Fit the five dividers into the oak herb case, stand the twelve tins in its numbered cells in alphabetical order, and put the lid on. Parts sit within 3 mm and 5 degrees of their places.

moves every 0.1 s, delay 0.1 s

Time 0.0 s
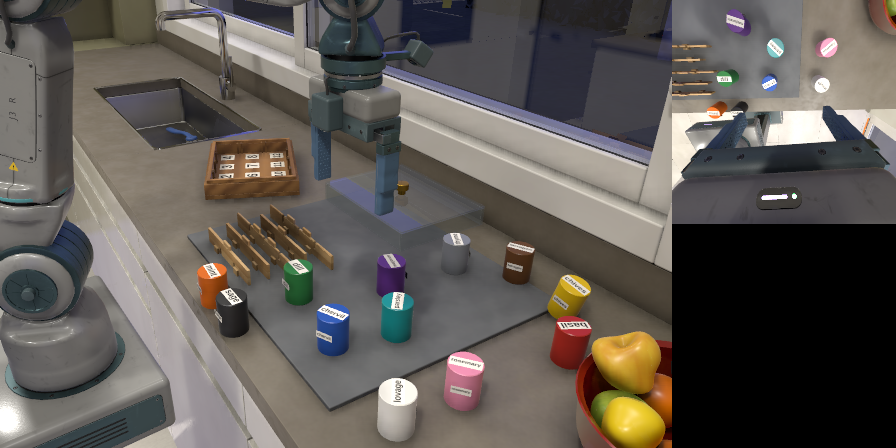C528 R503575411500600500558500419110e416515423

hold
R500498500
R500492500e500492500
R500484500e500483500
R500477500e500478500
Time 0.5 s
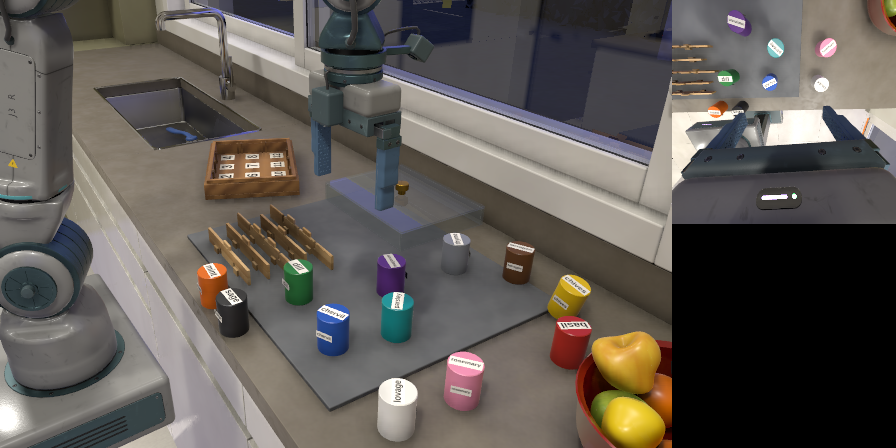C528 R503571411500600500558500419110e416511423

R500473500e500478500
R500474500e500478500
R500478500e500478500
R500480500e500479500
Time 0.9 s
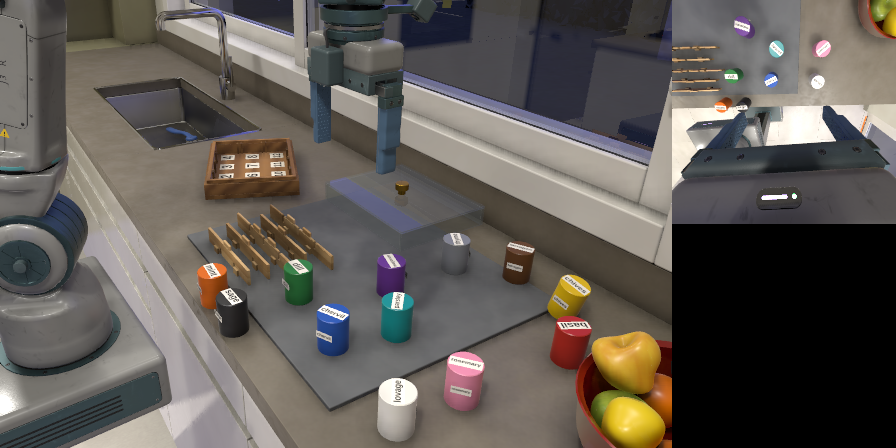C528 R503561411500600500558500419110e416502423

R500480500e500479500
R500478500e500479500
R500479500e500479500
R500483500e500479500
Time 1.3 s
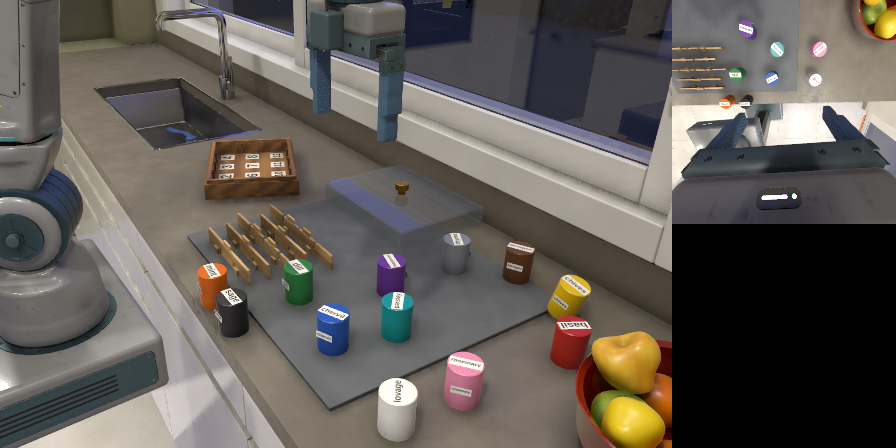C528 R503552411500600500558500419110e416493423

R500491500e500484500
hold
hold
R500499500
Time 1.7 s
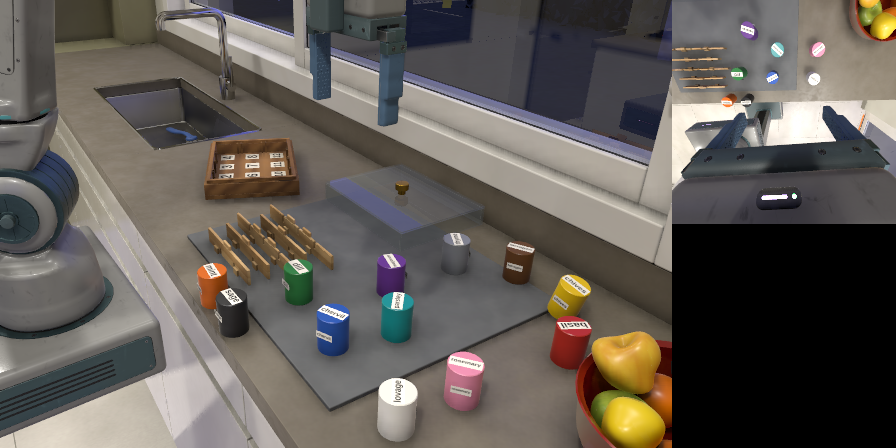C528 R503550411500600500558500419110e416489423

hold
hold
B496500495
B485500483
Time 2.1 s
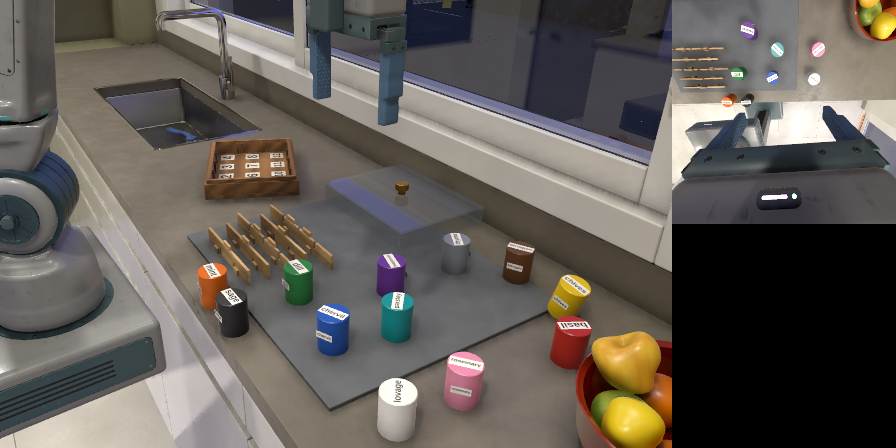C528 R503550410500600500558500418110e415489423

B470501466
R497499496 B456502449
B446503438
B441504433
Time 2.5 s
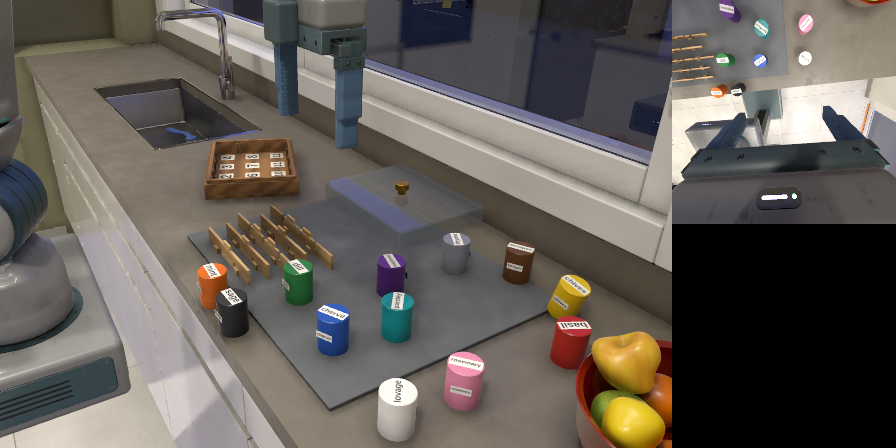C528 R487550385500600500546500411110e402489410

R499499500 B440504432
B443504436
B450503445
B461502457
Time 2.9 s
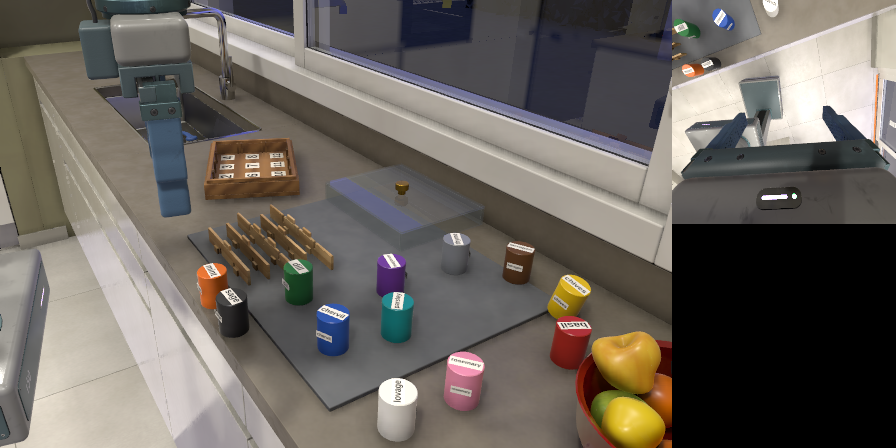C528 R458549354500600500528500404110e380489395

B474501473
R503501502
R503501503 B498500507
B501500521
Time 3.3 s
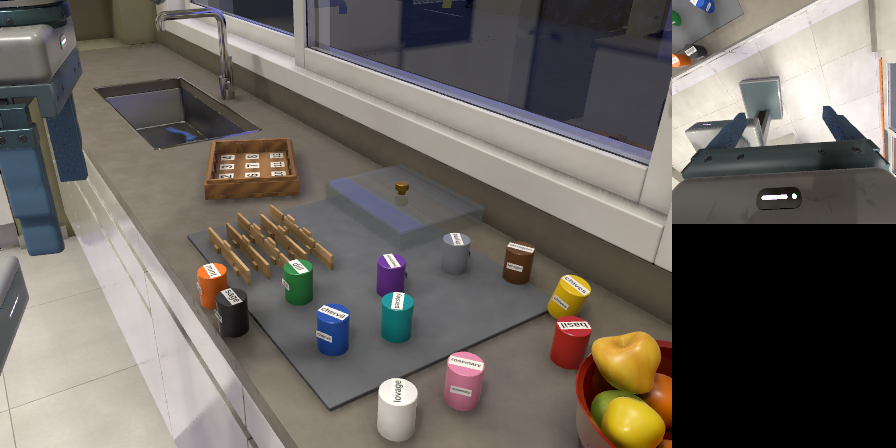C528 R450550348500600500524500403110e373489391

B501500534
B500500547
R501500501 B500500558
B500500567
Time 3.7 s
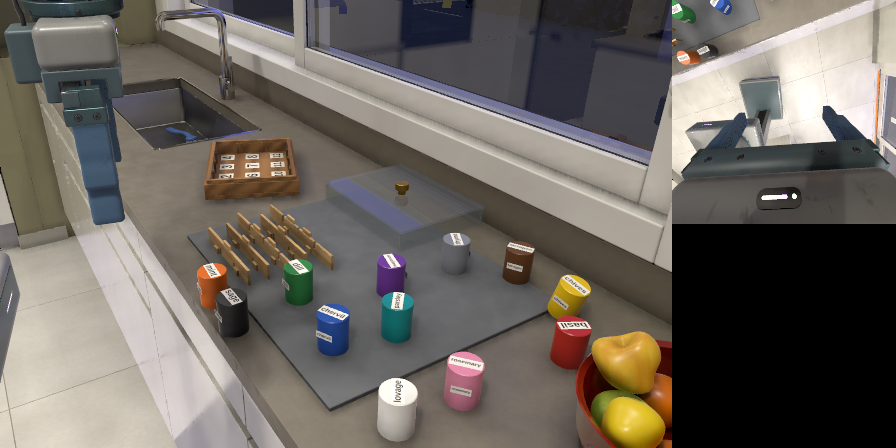C528 R455550363500600500537500407110e374489395

B500500573
B499500576
B499500577
B500500575
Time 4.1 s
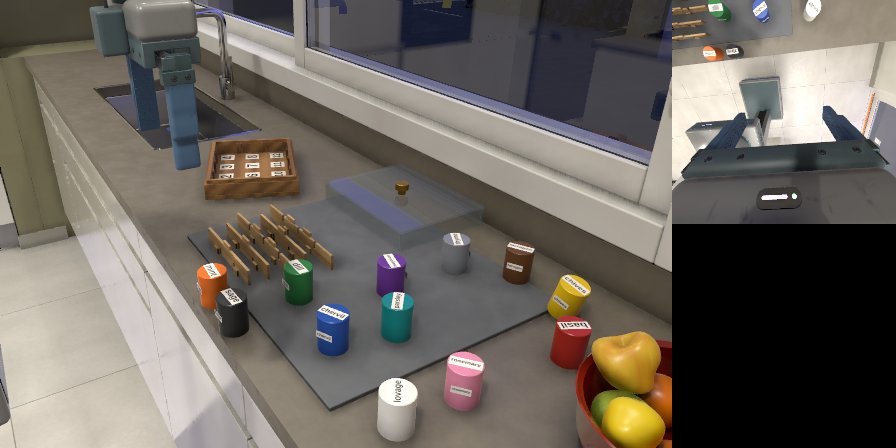C528 R459550388500600500556500417110e373489402

B500500569
B500500561
B500500551
B500500539
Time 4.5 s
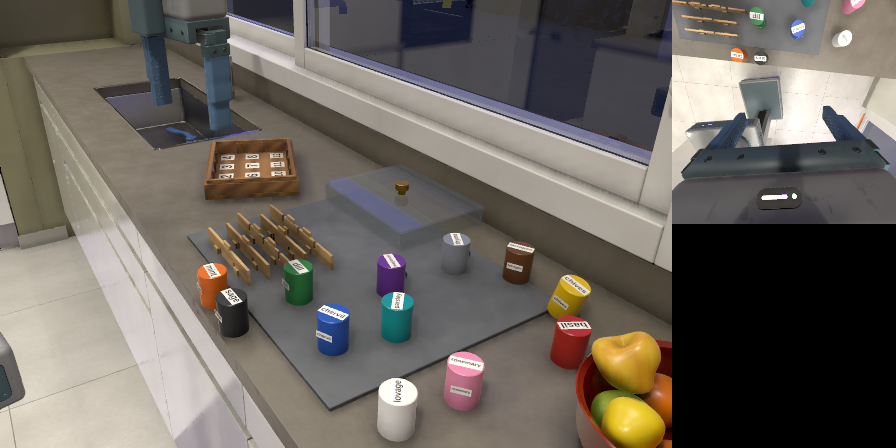C528 R459550410500600500570500429110e371489408

B499500525
R500500499 B500501510
R500499498 B507500497
B520500484
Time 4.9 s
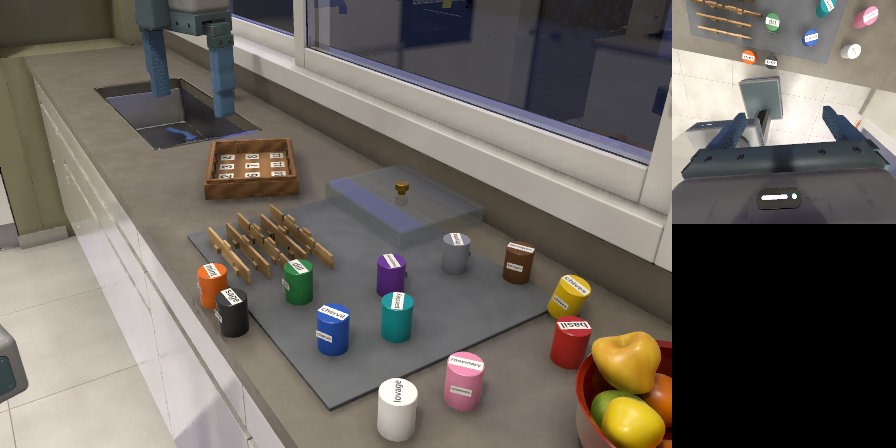C528 R458549415500600500573500432110e371489409

B535500472
R503502502 B547499463
B556498456
R501500499 B560498454
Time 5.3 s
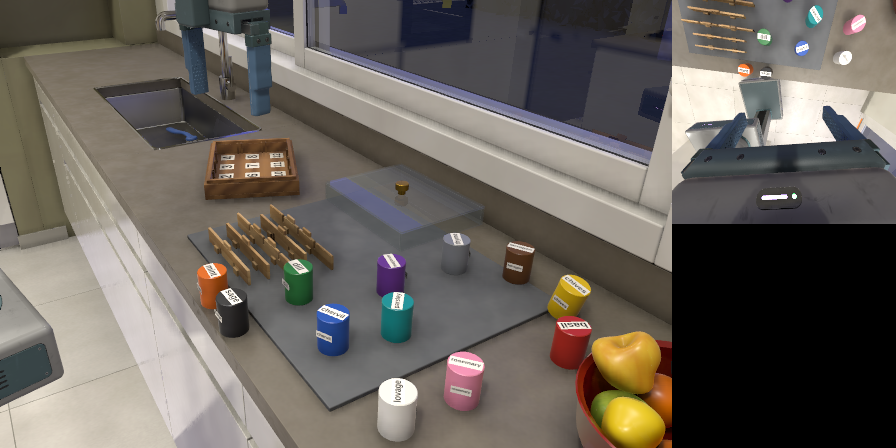C528 R473549417500600500567500426110e385489420

B559498456
B554498459
B545498465
B532499475
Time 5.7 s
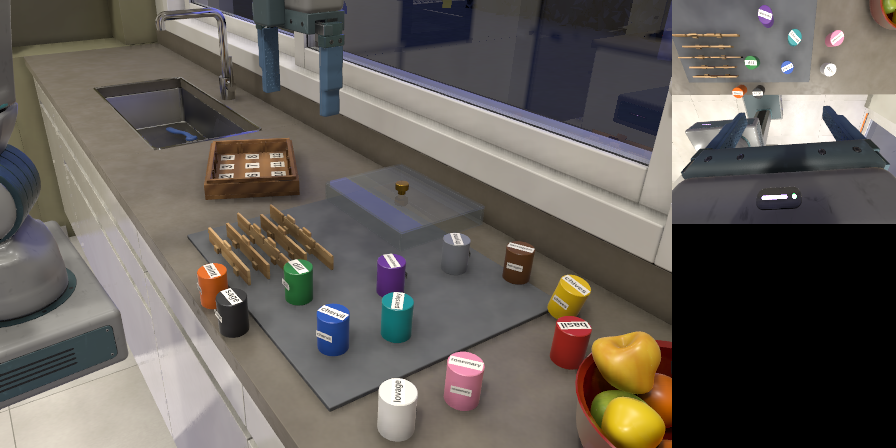C528 R491550418500600500557500418110e404489431

B517499488
R497499500
hold
hold
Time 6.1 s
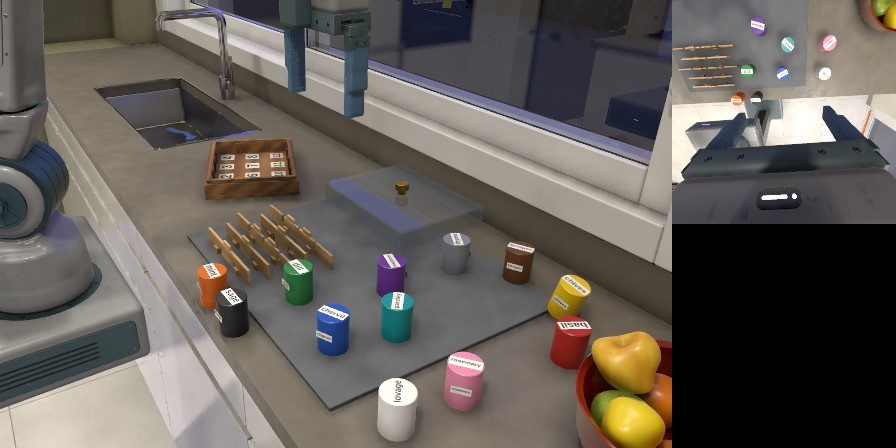C528 R494549417500600500555500417110e408489432

hold
hold
hold
R500499501500499500496 B500500500
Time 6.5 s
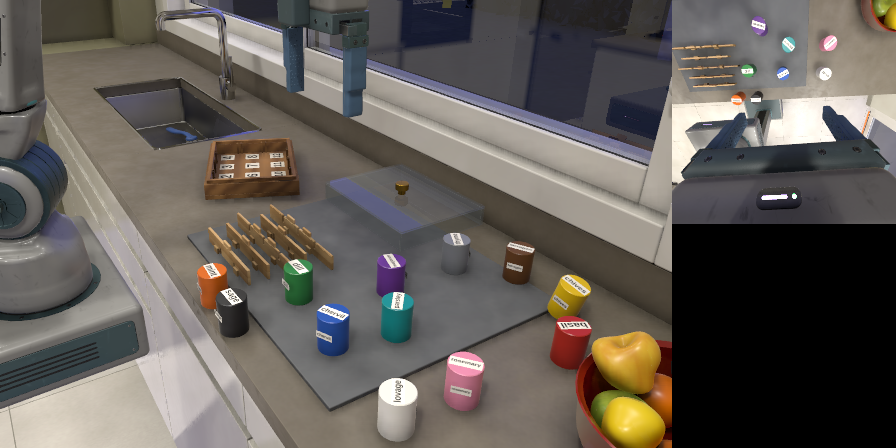C528 R494549418500600500556500417110e408489432

R499497507500496500500
R497498515500492500490
R496511524500487500500
R495526532500483500491
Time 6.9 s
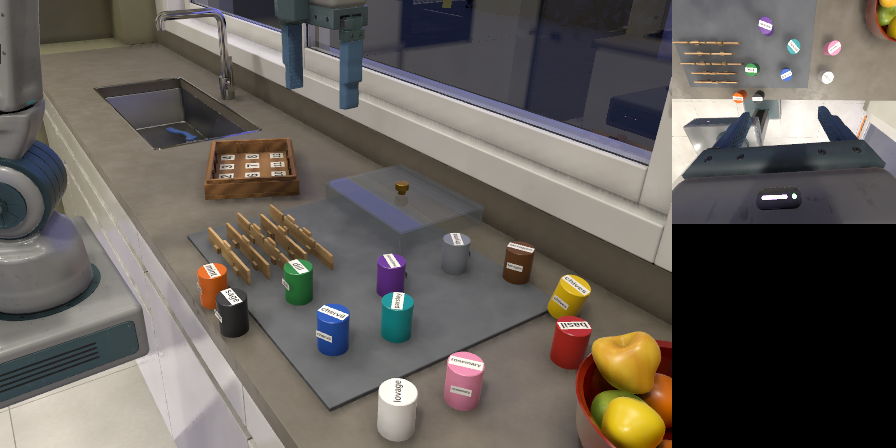C528 R493550424500600500565500424097e406489433

R495533535500481500500
R494534535500481500491
R494534534500481500500
R494534534500481500491
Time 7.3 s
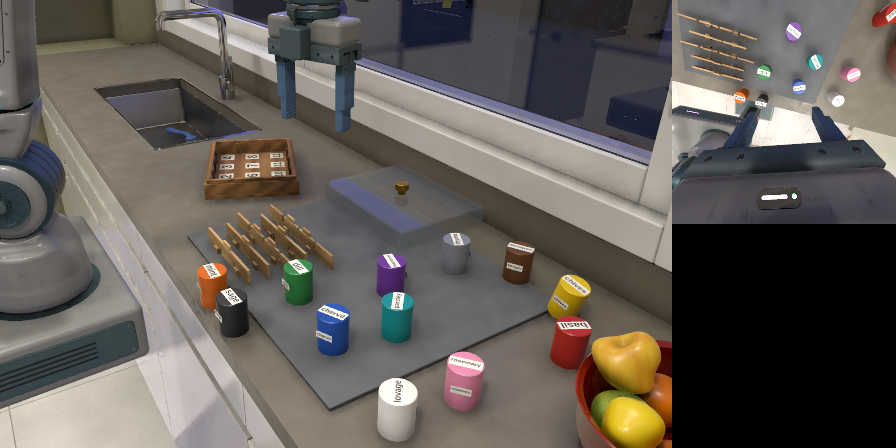C528 R491565438500600500583500445079e405488435

R494533535500481500500
R494533535501481500491
R494534535501481500500
R494534535500481500491
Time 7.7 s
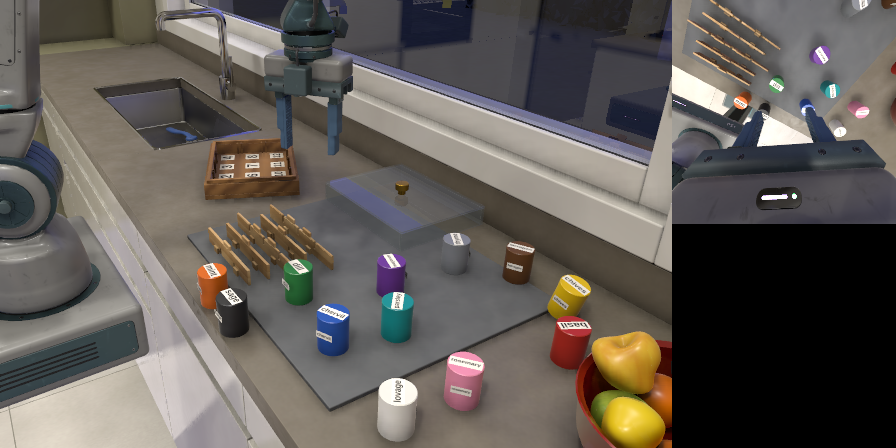C528 R489580453500600500595500470061e408489437

R494534535500481500500
R494535534500481500491
R494535534501481500500
R494534535501481499491
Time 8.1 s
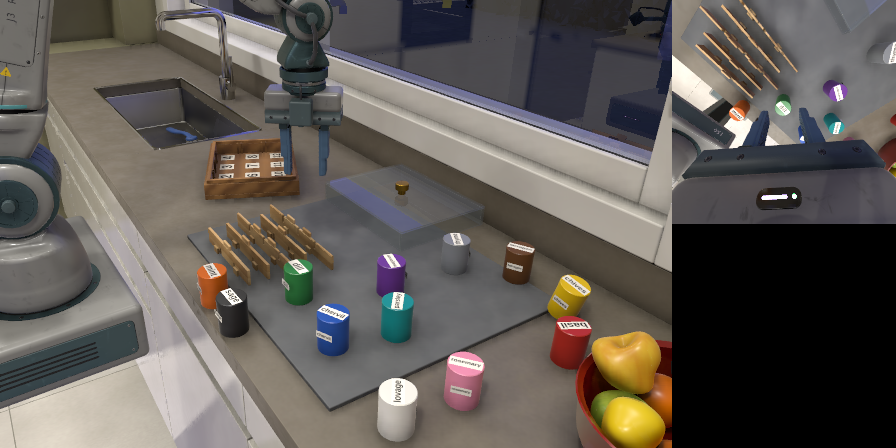C528 R486595468500600500600500499043e415491442

R494533535500481499500
R494533535500481500493
R495532534500481500500
R495530534500481500497
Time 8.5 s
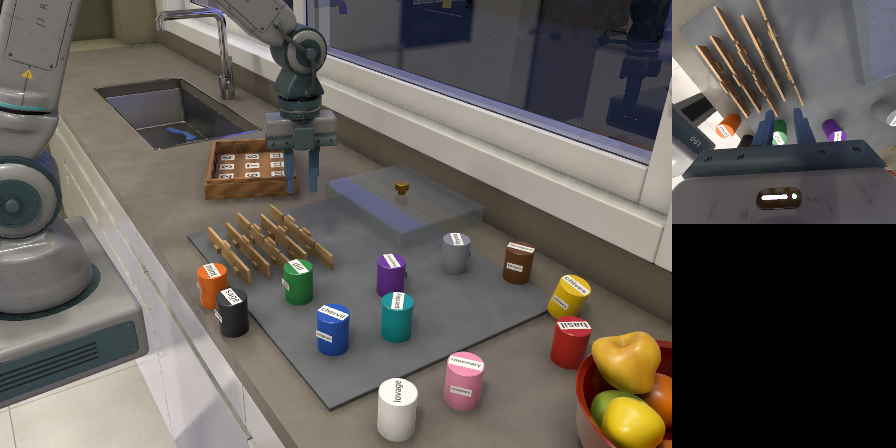C528 R484609483500600500596500527027e424495449

R494525533501482500500
R494520531501483500500
R496514523500487500500
R498509517500491500500
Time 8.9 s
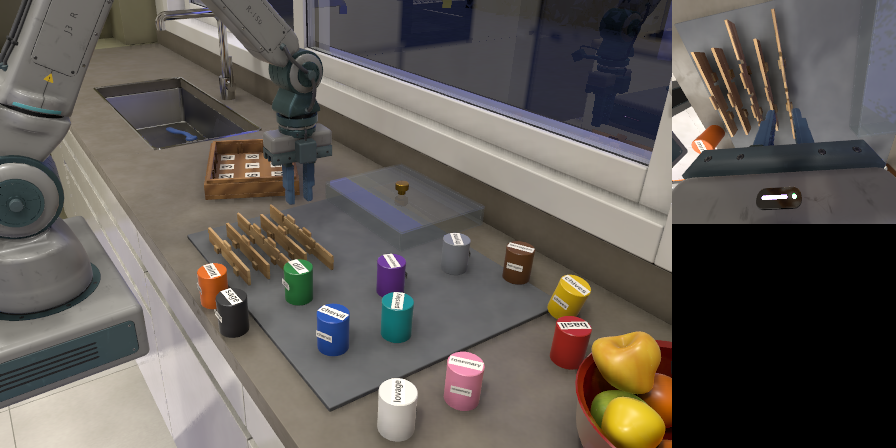C528 R481618496500600500587500549024e430499456

R499504509
R499501503501498500500
hold
hold
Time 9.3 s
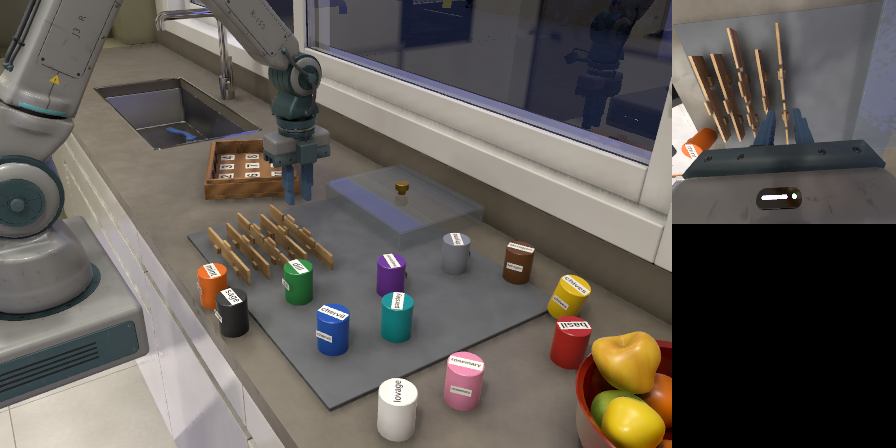C528 R481619498500600500585500553024e431500457

R500514500
R500528500
R500535501
R499534501
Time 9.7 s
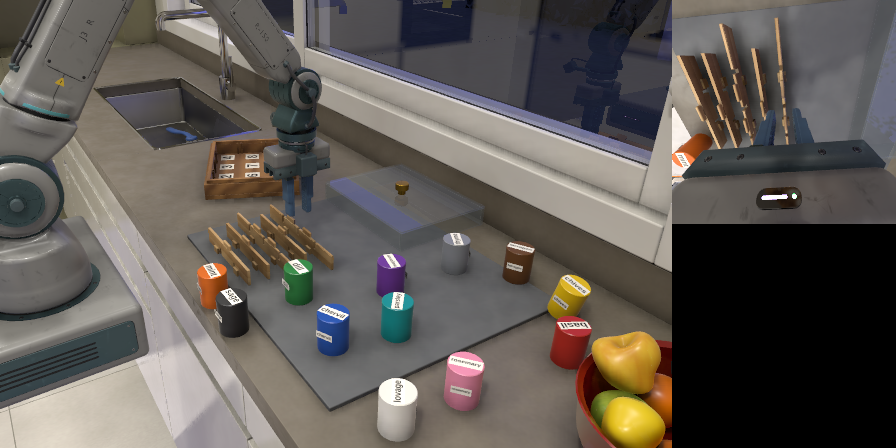C528 R481628498499600500585500553024e436504460

R499528500
R500520500
R501511500
hold
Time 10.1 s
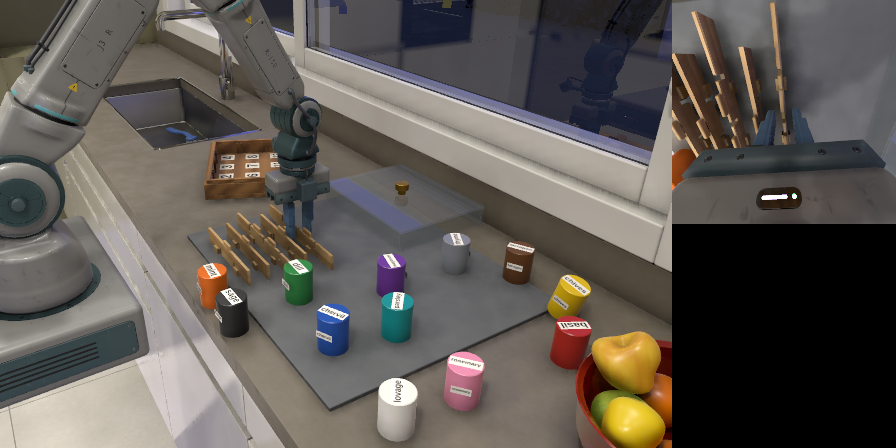C528 R481638498499600500585500553024e441508464

hold
R500499500500500499476
hold
R499500500
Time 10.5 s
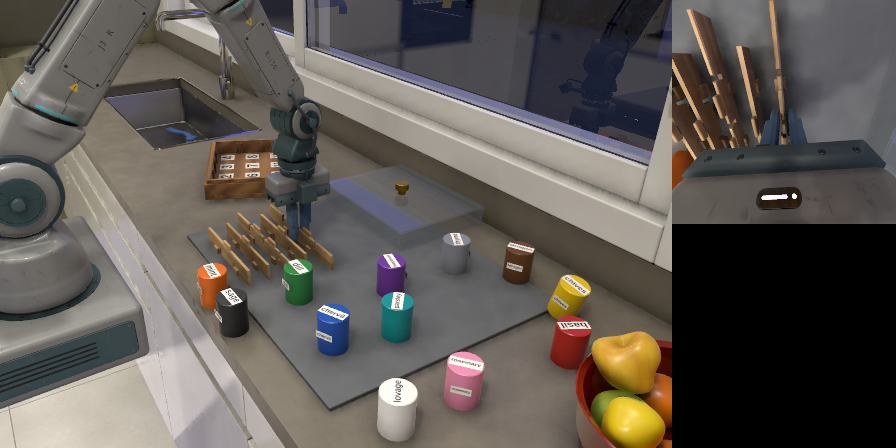C528 R481638498500600500585499553004e441508464

hold
R500498500
R500488500
R500477500
R500468500
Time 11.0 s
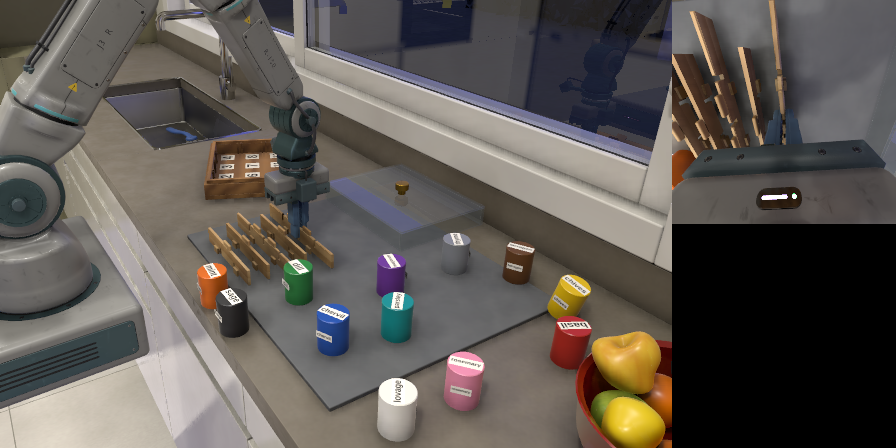C528 R481634498500600500585499553004e438506462

R500467500
R500478500
hold
hold
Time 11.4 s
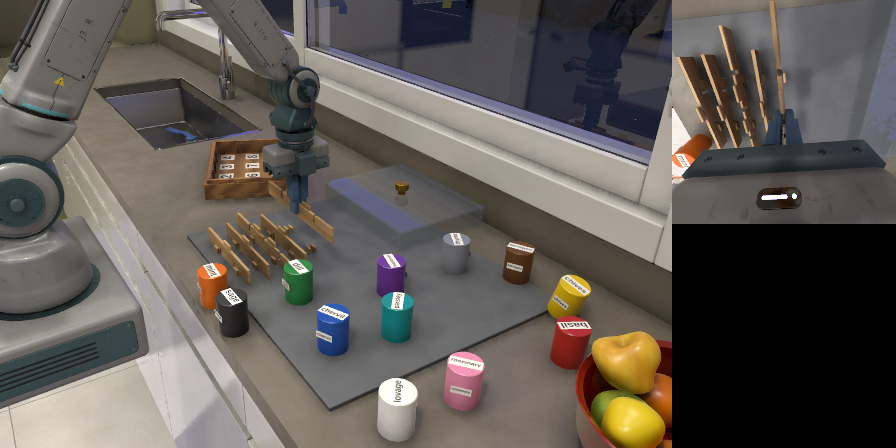C528 R481623498501600501585499553004e434502459

hold
R498485506500501501500
R495472515500502501500
R490477532500504500500
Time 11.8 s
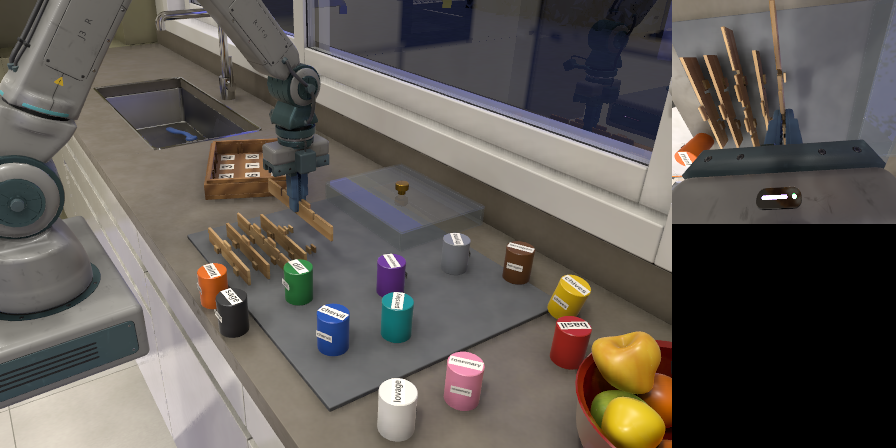C528 R481620500500600501585500552004e431500458

R486492547501507500500
R485500556501508501500
R485500557501507501500
R483500555501507500500
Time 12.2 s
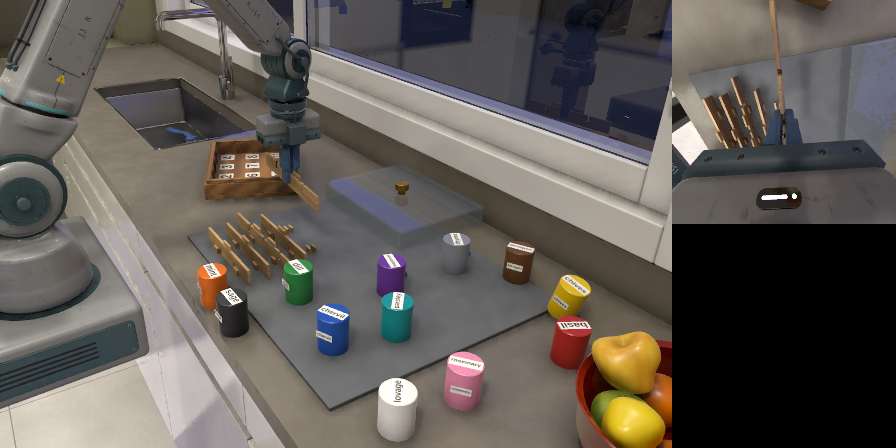C528 R475616520499600501590500544004e430504468

R483500555501508500500
R484500555501508500500
R484500555501507500500
R484499555502507500500
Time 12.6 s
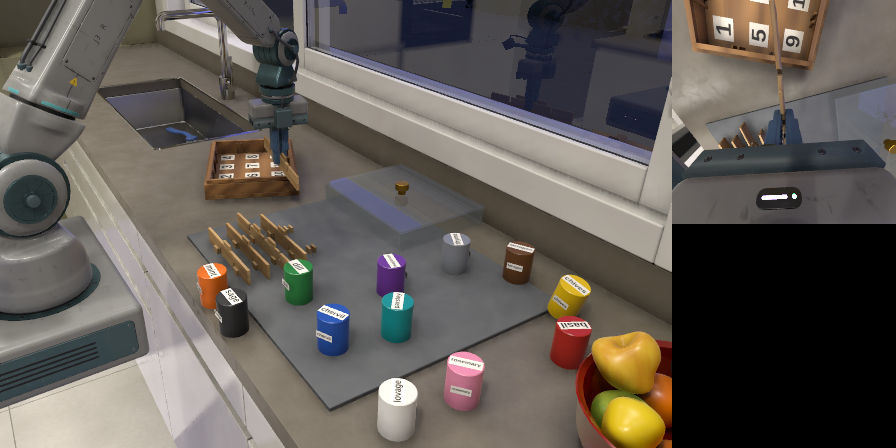C528 R468616544499600502594500533004e429510481

R484499555502508500500
R485500554501508500500
R485501554501507500500e492527534
R485506551502507500500e492529533
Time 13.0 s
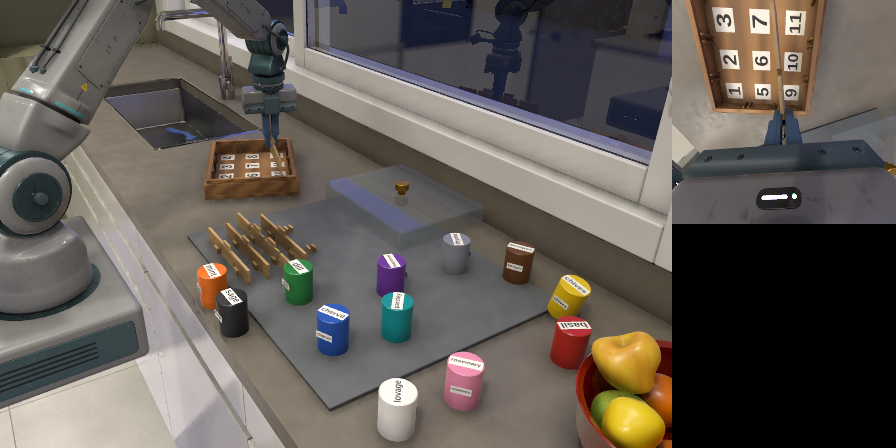C528 R461615567499600503597500522004e427521495

R486511546502506500500e494531531
R490514535501505500500
R493513524501503500500
R496507511501502500500
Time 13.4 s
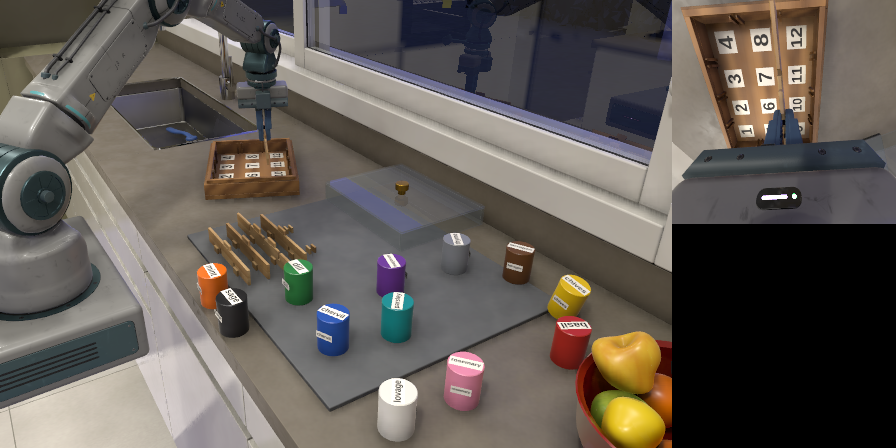C528 R456620585499600505599500514004e425532506

R499501503
hold
R500500500
R500502500
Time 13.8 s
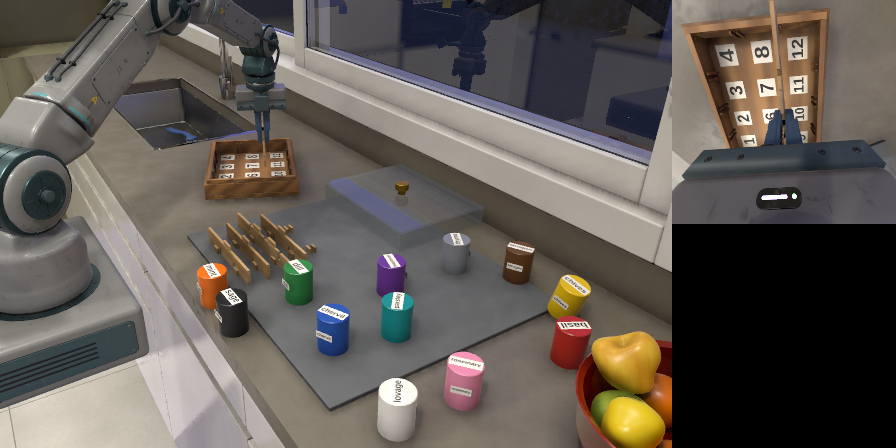C528 R456621587500600506599500513004e425533506

R500508499
R500515499
R500517499
R500514499
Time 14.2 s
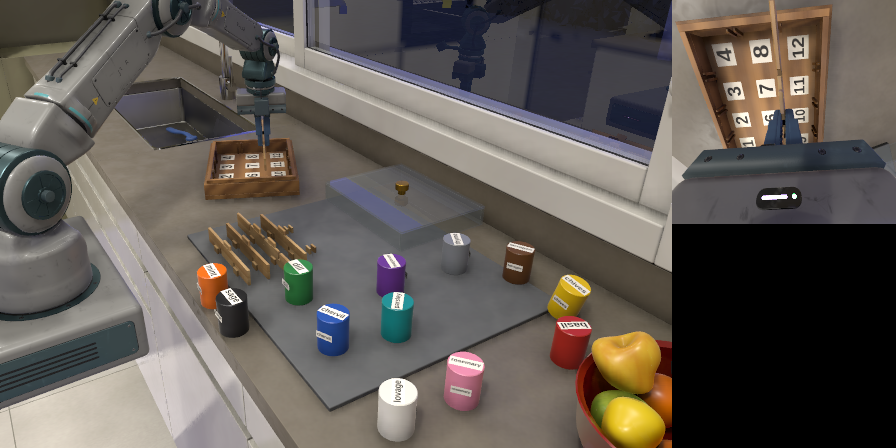C528 R455626586499600505599500513004e426535507

R500507498
R501503497
R501502498499500500500
R500502500498500500500
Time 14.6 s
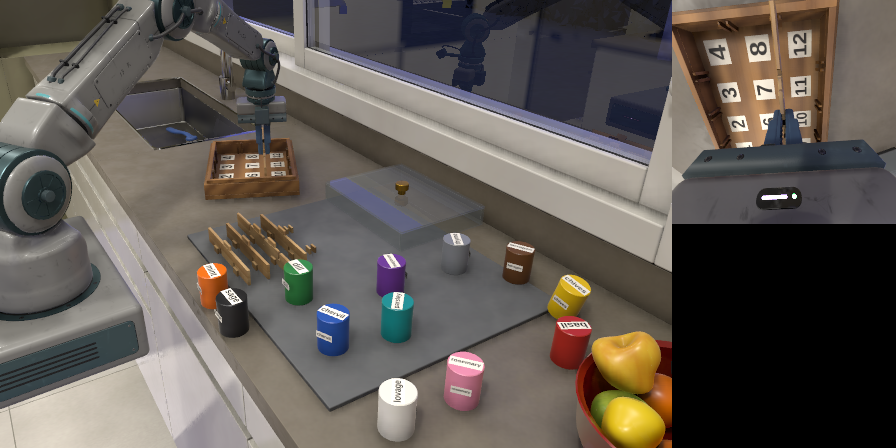C528 R456629586500600505599500513004e426536508

R500503500497500500500
R500504500498500500500
R500506500498500499500
R499508500498500499500
